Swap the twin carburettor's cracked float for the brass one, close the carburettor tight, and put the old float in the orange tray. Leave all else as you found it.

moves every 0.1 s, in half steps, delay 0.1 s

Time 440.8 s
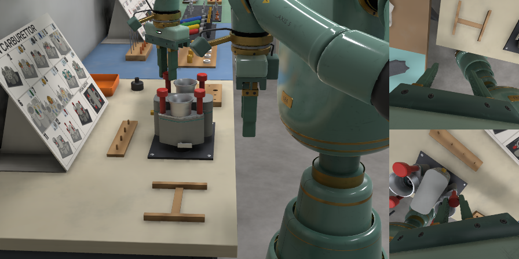C524 R480594551500600500445500583023e489515618 L520583452500600499506501600072e562547396

R500498500500608500500
R500498500500606500500
R500498500500606500500
R501498502500608500500
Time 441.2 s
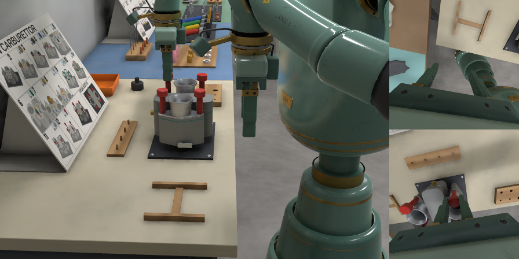C524 R480594551500600500522500598023e489519620 L520583452500600499505501600072e562547396

R501498502500608500500
R501498502500608500500
R501498502500608500500
R501498502500606500500
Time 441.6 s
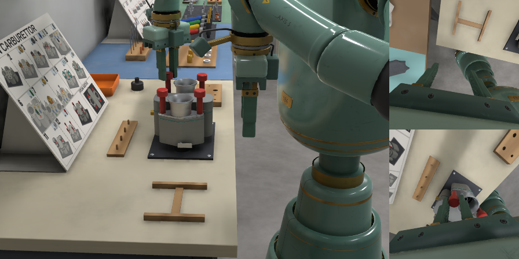C524 R480594550500600500586500551023e489523621 L520583452500600499505501600072e562547396

R501498502500606500500e501512504
R501498502500608500500
R501498502500608500500
R501498502500606500500
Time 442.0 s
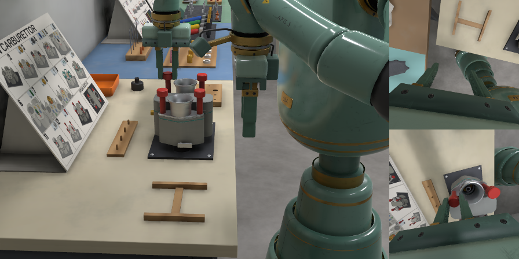C524 R480594550500600500596500472023e489527621 L520584452500600499506501600072e562547396

R503498500500606500500
R503498500500608500500
R503498500500608500500
R503498500500608500500
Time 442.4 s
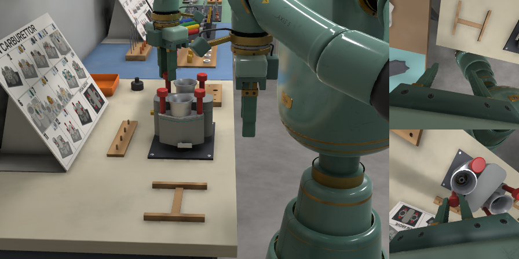C524 R480594550500600500537500407023e489532622 L520583452500600499506501600072e562547396

R503498500500606500500
R503498500500606500500
R503498500500608500500
R503498500500608500500
